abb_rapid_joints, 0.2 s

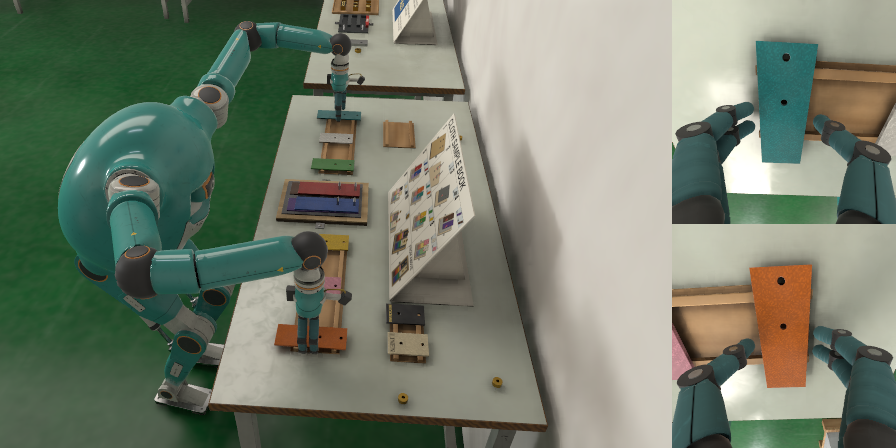R joints 116 90 -79 89 102 -91 108, 545 -401 879, 0 0 -100, 12 -99 0, 65, tips 0 -42 145, 12 40 146, -12 40 146. L joints 105 117 -77 94 -73 87 -80, 424 558 879, 0 0 -100, 13 -99 0, 66, tips 0 42 145, 12 -41 147, -12 -41 147. Torso joints 331. Base. Camera 733 -1143 1813, -14 76 -64, 98 19 1
T_ROB_R: MoveAbsJ [116.1,90.4,-78.9,89.1,102.4,-91.0,108.4], vmax, fine, tool0;
T_ROB_R: g_MoveTo 64.9;
T_ROB_R: Set_thumb [0.0,-41.6,145.4];
T_ROB_R: Set_index [11.5,40.2,146.3];
T_ROB_R: Set_middle [-11.5,40.5,146.3];
T_ROB_L: MoveAbsJ [104.6,116.5,-77.3,93.9,-73.0,86.8,-80.0], vmax, fine, tool0;
T_ROB_L: g_MoveTo 65.6;
T_ROB_L: Set_thumb [0.0,41.8,145.4];
T_ROB_L: Set_index [11.5,-40.9,146.8];
T_ROB_L: Set_middle [-11.5,-40.9,146.9];
Set_torso [331.0];
Set_base [0.0,0.0,0.0];

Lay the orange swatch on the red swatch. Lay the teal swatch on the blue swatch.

T_ROB_R: MoveAbsJ [115.7,90.2,-79.0,89.1,102.3,-90.5,108.4], vmax, fine, tool0;
T_ROB_R: g_MoveTo 65.5;
T_ROB_R: Set_thumb [0.0,-41.9,145.4];
T_ROB_R: Set_index [11.5,40.3,146.3];
T_ROB_R: Set_middle [-11.5,40.8,146.3];
T_ROB_L: MoveAbsJ [104.0,116.5,-77.7,94.1,-73.0,85.7,-80.0], vmax, fine, tool0;
T_ROB_L: g_MoveTo 66.0;
T_ROB_L: Set_thumb [0.0,41.4,146.1];
T_ROB_L: Set_index [11.5,-41.3,146.8];
T_ROB_L: Set_middle [-11.5,-41.2,147.0];
